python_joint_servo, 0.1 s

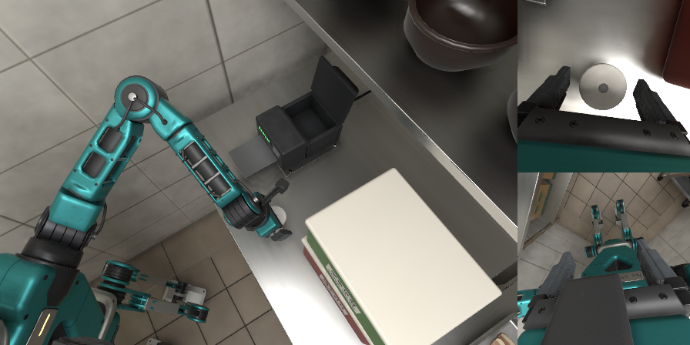R joints 131 6 -70 81 -49 115 -88, 283 22 381, 0 0 -100, 0 -100 0, 94. L joints -38 120 23 113 82 -63 -89, 444 399 44, 25 25 -93, 71 -71 0, 94. Torso joints 130. Camera 524 175 860, -17 38 -91, 96 25 -8
right.servo_j([2.283, 0.105, -1.220, 1.410, -0.861, 2.009, -1.541])
right.gripper.move(0.094)
left.servo_j([-0.667, 2.088, 0.405, 1.980, 1.430, -1.099, -1.554])
left.gripper.move(0.094)
torso.move(0.130)

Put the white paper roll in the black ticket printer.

left.gripper.move(0.054)
